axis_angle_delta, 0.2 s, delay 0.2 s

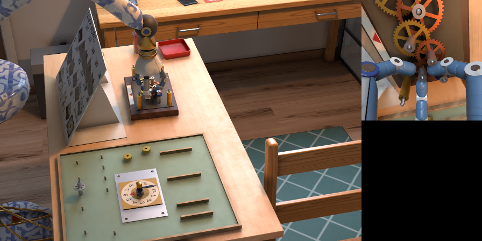R 618 3 63, 0 0 -100, 68 -74 0, 20, tips 0 -18 133, 15 9 132, -15 9 132. Base. Camera 427 -1663 1183, 14 79 -59, 98 -19 -2

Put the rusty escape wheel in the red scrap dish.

position: 0.0 0.0 0.0; gripper: 0.5; thumb: 0.0 0.8 -0.1; index: -0.7 -0.3 0.0; middle: 0.7 -0.4 0.0
